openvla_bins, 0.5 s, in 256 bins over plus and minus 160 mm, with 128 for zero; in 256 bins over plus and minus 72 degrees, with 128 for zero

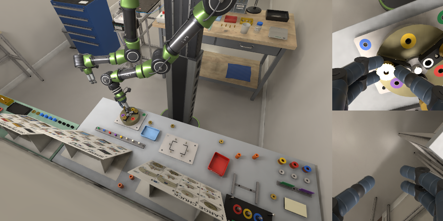R -568 -242 1240, 5 57 82, 34 76 -55, 34, tips 0 -26 146, 12 25 147, -12 25 146. L -286 -25 1099, 4 57 82, 69 58 -44, 15, tips 0 17 144, 12 -14 146, -12 -16 146. Base. Camera 1808, -4 -58 -81

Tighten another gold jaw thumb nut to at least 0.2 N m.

128 128 128 128 128 128 69 128 128 128 128 128 128 128 128 128 128 129 128 128 131 133 1 128 128 128 128 128 128 128 129 128 128 128 128
